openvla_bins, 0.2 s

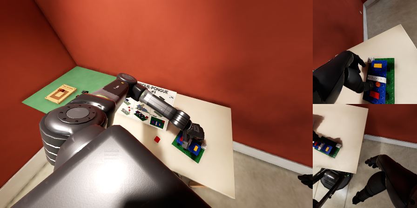R 472 264 300, -59 67 45, 46 -18 87, 96, tips 15 -12 123, 21 106 124, 4 106 125, -13 107 122, -28 104 102. L 211 207 602, 2 62 78, -100 -3 4, 30, tips 15 -16 125, 15 -78 125, 6 -43 74, -10 -40 66, -22 -39 60. Base. Head 40 52. Camera 722, 0 -62 -79

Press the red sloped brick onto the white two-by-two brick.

128 128 128 128 128 128 255 128 128 128 128 128 128 128 128 128 128 128 128 128 128 128 112 127 128 128 111 108 80 128 128 128 128 128 128 128 128 128 128 128 128 128 128 128 128 128 128 128 128
